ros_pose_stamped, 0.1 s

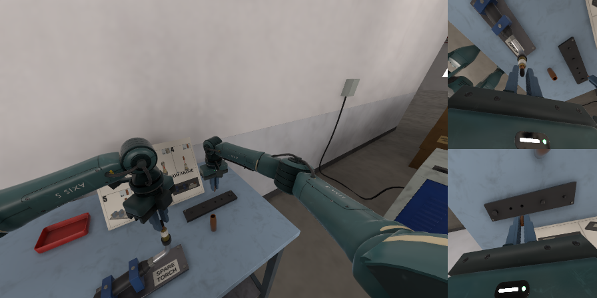R 607 -196 109, 0 0 -100, -14 99 0, 8. L 424 19 211, -1 -2 -100, 73 -68 1, 16. Base. Camera 114 -35 573, 82 -34 -47, -39 -92 0
right_pose: {position: {x: 0.6074, y: -0.1958, z: 0.1086}, orientation: {x: -0.072, y: 0.997, z: 0.000, w: 0.002}}
right_gripper: {position: 0.0083}
left_pose: {position: {x: 0.4236, y: 0.0189, z: 0.2110}, orientation: {x: 0.918, y: 0.397, z: -0.009, w: 0.008}}
left_gripper: {position: 0.0165}
base: {forward: 0.0000, left: 0.0000, turn_left: 0.000}

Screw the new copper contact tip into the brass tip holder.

right_pose: {position: {x: 0.6072, y: -0.1957, z: 0.1087}, orientation: {x: -0.071, y: 0.997, z: 0.000, w: 0.002}}
right_gripper: {position: 0.0000}
left_pose: {position: {x: 0.4237, y: 0.0189, z: 0.2107}, orientation: {x: 0.987, y: 0.159, z: -0.007, w: 0.008}}
